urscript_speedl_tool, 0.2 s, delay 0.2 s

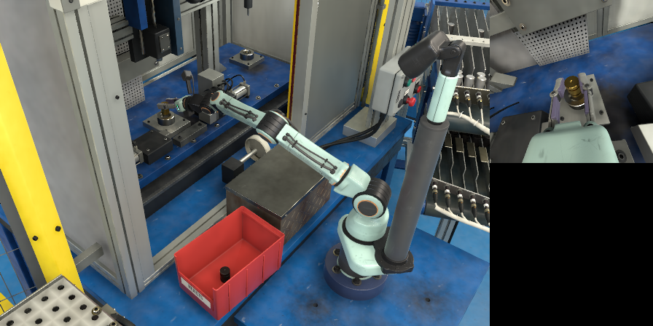R -244 814 1301, -73 36 58, 62 0 78, 25. Camera 1017, 0 63 78, 100 0 0

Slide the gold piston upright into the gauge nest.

speedl(in_tool([-0.031, 0.001, 0.013, 0.00, 0.00, 0.00]), a=5)
rq_move(211)
